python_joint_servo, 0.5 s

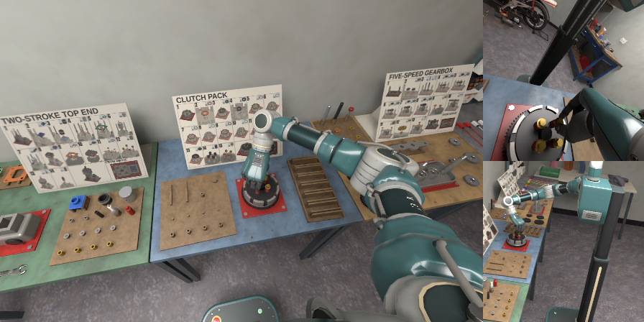R joints 57 36 -72 75 100 -97 -115, 467 -141 911, -2 2 -100, -87 49 3, 2, tips 15 34 124, 16 57 126, 7 45 66, -10 42 58, -21 41 53. Torso joints 814. Base. Head -11 53. Camera 127 -18 1527, 59 -11 -80, -19 -98 0
arm.servo_j([0.990, 0.635, -1.249, 1.308, 1.748, -1.699, -2.012])
arm.gripper.move(0.002)
arm.move_thumb(0.015, 0.034, 0.124)
arm.move_index(0.016, 0.057, 0.126)
arm.move_middle(0.007, 0.045, 0.066)
arm.move_ring(-0.010, 0.042, 0.058)
arm.move_little(-0.021, 0.041, 0.053)
torso.move(0.814)
base.move(0.000, 0.000, 0.000)
head.move(-0.192, 0.924)

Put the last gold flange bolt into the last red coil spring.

arm.servo_j([0.981, 0.625, -1.251, 1.287, 1.738, -1.690, -2.027])
arm.gripper.move(0.000)
arm.move_thumb(0.016, 0.042, 0.122)
arm.move_index(0.017, 0.049, 0.123)
